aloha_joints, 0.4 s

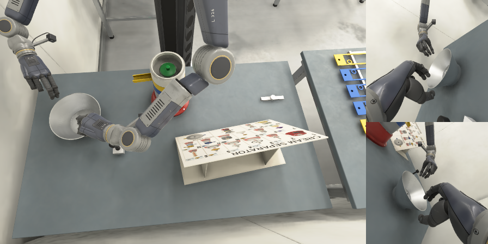R joints 69 35 -92 66 115 -49 -122, 505 -153 124, 47 34 -81, 12 89 44, 45, tips 15 15 124, 24 74 125, 6 76 125, -10 40 66, -22 39 60. L joints 39 41 -76 49 119 -58 -127, 536 70 124, 36 -45 -82, 13 89 -43, 39, tips 15 -20 124, 24 -74 125, 6 -75 125, -10 -40 66, -21 -39 60. Torso joints 744. Base. Camera 537 440 791, -29 -16 -94, -54 84 2
[0.674, 0.707, -1.327, 0.851, 2.075, -1.013, -2.221, 0.41, 0.015, -0.020, 0.124, 0.024, -0.074, 0.125, 0.006, -0.075, 0.125, -0.010, -0.040, 0.066, -0.021, -0.039, 0.060, 1.212, 0.615, -1.604, 1.154, 2.010, -0.861, -2.135, 0.47, 0.015, 0.015, 0.124, 0.024, 0.074, 0.125, 0.006, 0.076, 0.125, -0.010, 0.040, 0.066, -0.022, 0.039, 0.060, 0.744, 0.000, 0.000, 0.000]

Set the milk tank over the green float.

[0.679, 0.693, -1.321, 0.849, 2.075, -1.006, -2.235, 0.42, 0.015, -0.019, 0.124, 0.024, -0.074, 0.125, 0.006, -0.074, 0.125, -0.010, -0.040, 0.066, -0.021, -0.039, 0.059, 1.203, 0.610, -1.597, 1.137, 2.011, -0.865, -2.148, 0.40, 0.015, 0.020, 0.124, 0.023, 0.074, 0.125, 0.006, 0.074, 0.125, -0.010, 0.040, 0.066, -0.021, 0.039, 0.060, 0.744, 0.000, 0.000, 0.000]
